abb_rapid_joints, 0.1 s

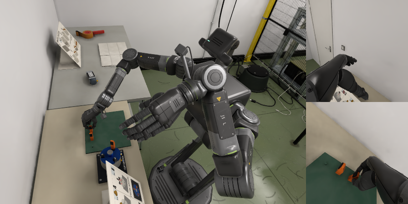R joints 83 53 -106 91 46 -50 74, 560 -315 856, 0 0 -100, 98 -22 0, 4, tips 15 32 124, 16 59 125, 7 43 73, -10 40 65, -21 39 59. L joints 103 37 -40 105 50 -107 97, 498 188 1419, 60 -48 -64, -73 -66 -20, 96, tips 15 12 123, 21 -106 124, 4 -106 125, -13 -107 122, -28 -104 102. Torso joints 325. Base. Camera 653 534 1818, -38 -63 -67, -89 46 7
T_ROB_R: MoveAbsJ [82.7,52.5,-105.8,90.8,45.5,-50.0,73.7], vmax, fine, tool0;
T_ROB_R: g_MoveTo 3.8;
T_ROB_R: Set_thumb [14.9,32.4,124.3];
T_ROB_R: Set_index [15.7,59.3,125.2];
T_ROB_R: Set_middle [6.6,43.3,73.3];
T_ROB_R: Set_ring [-9.8,40.0,65.3];
T_ROB_R: Set_little [-21.3,38.9,59.0];
T_ROB_L: MoveAbsJ [102.8,36.6,-39.8,104.7,49.9,-107.3,96.6], vmax, fine, tool0;
T_ROB_L: g_MoveTo 96.0;
T_ROB_L: Set_thumb [15.0,12.0,123.1];
T_ROB_L: Set_index [21.1,-105.6,124.2];
T_ROB_L: Set_middle [4.0,-106.2,125.3];
T_ROB_L: Set_ring [-12.6,-106.9,121.5];
T_ROB_L: Set_little [-28.2,-104.4,102.2];
Set_torso [325.2];
Set_base [0.0,0.0,0.0];

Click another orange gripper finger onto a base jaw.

T_ROB_R: MoveAbsJ [83.6,53.1,-105.5,91.6,46.4,-50.8,73.0], vmax, fine, tool0;
T_ROB_R: g_MoveTo 0.0;
T_ROB_R: Set_thumb [15.9,44.1,120.4];
T_ROB_R: Set_index [17.5,48.9,121.6];
T_ROB_R: Set_middle [6.6,43.3,70.3];
T_ROB_R: Set_ring [-9.8,40.0,62.9];
T_ROB_R: Set_little [-20.3,38.9,56.0];
